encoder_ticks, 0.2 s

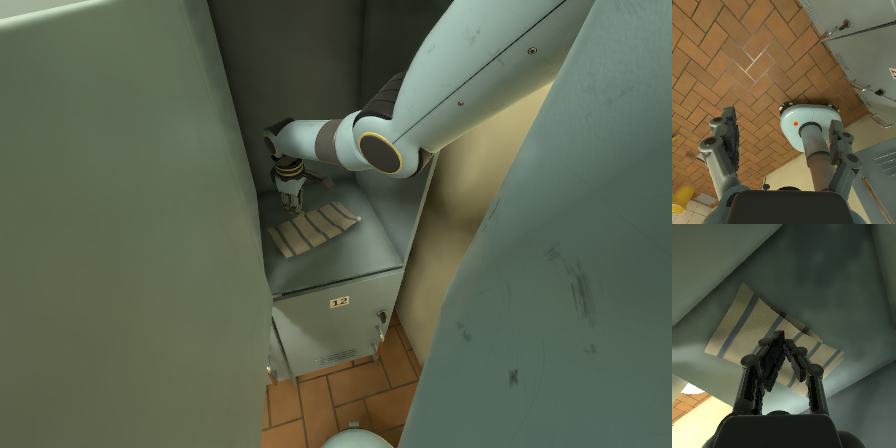R joints 28 23 40 16 -66 -28, 484 -504 761, 6 -11 -99, 19 -97 12, 0. L joints 24 0 81 0 -104 0, 501 241 898, 0 0 -100, 0 -100 0, 104. Torso joints 579. Camera 112 -71 1261, 35 -62 -70, -87 -50 0
2370,2310,2504,2230,1298,1734,0,2318,2048,2967,2048,863,2048,104,579

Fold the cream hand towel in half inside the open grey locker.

2379,2309,2496,2235,1289,1827,0,2319,2048,2967,2048,863,2048,104,579
